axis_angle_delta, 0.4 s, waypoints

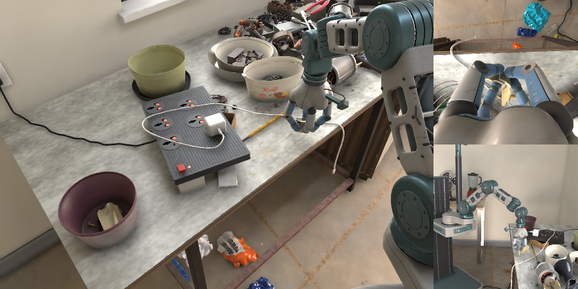R 654 168 60, 0 0 -100, 3 100 0, 23, tips 0 -18 159, 10 0 154, 0 24 158, -19 0 158. Camera -88 326 721, 70 10 -70, 9 -99 -6

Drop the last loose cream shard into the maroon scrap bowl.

position: 0.0 -0.1 5.5; rotation: -0.13 0.99 0.02 0.1; gripper: 0.7; thumb: 0.0 1.0 -0.5; index: -0.2 0.0 -0.2; middle: 0.0 -1.4 -0.6; ring: 1.1 0.1 -0.5
